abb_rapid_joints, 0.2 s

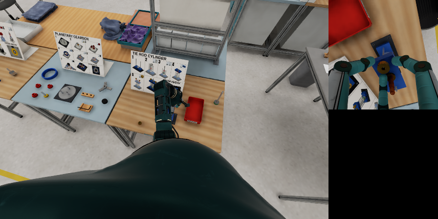R joints -15 25 74 -38 -85 -110, 546 57 959, 0 0 -100, -55 83 0, 40, tips 0 -28 152, 25 14 152, -24 14 152. Torso joints 842. Base. Camera 95 14 1720, 48 11 -87, 21 -98 0
MoveAbsJ [-15.2,25.3,73.7,-37.7,-85.2,-109.8], vmax, fine, tool0;
g_MoveTo 39.8;
Set_thumb [0.0,-28.1,152.3];
Set_index [24.8,14.3,152.0];
Set_middle [-24.2,14.0,152.3];
Set_torso [842.5];
Set_base [0.0,0.0,0.0];

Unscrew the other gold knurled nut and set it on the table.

MoveAbsJ [-15.2,25.3,73.6,-37.8,-85.3,-109.6], vmax, fine, tool0;
g_MoveTo 41.5;
Set_thumb [0.0,-28.7,152.3];
Set_index [25.2,14.4,151.9];
Set_middle [-25.4,14.1,152.3];
